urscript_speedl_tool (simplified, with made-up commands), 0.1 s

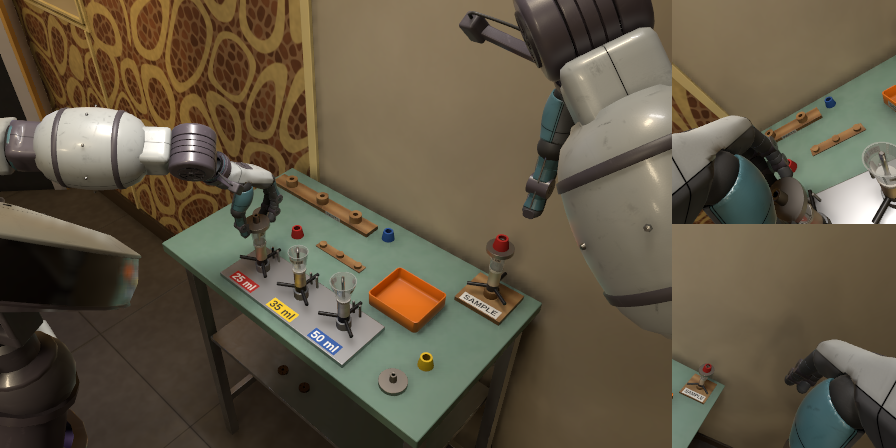R 260 389 550, 0 100 0, 75 0 66, 119, tips 21 -13 152, 30 130 154, 6 130 155. L -186 781 967, -2 100 0, -59 -1 -81, 48, tips 22 -23 153, 34 -91 155, 9 -90 155. Base. Camera 934, -1 63 77, 100 2 0

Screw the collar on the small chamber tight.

right: speedl(in_tool([0.000, 0.000, 0.000, 0.00, 0.00, 0.00]), a=5)
right: rq_move(0)
right: set_thumb([0.000, 0.000, 0.000])
right: set_index([0.000, 0.000, 0.000])
right: set_middle([0.000, 0.000, 0.000])
left: speedl(in_tool([0.000, 0.000, 0.000, 0.04, -0.01, 1.36]), a=5)
left: rq_move(185)
left: set_thumb([0.000, 0.000, 0.000])
left: set_index([0.007, -0.009, 0.009])
left: set_middle([0.000, 0.000, 0.000])
set_base([0.000, 0.000, 0.00])
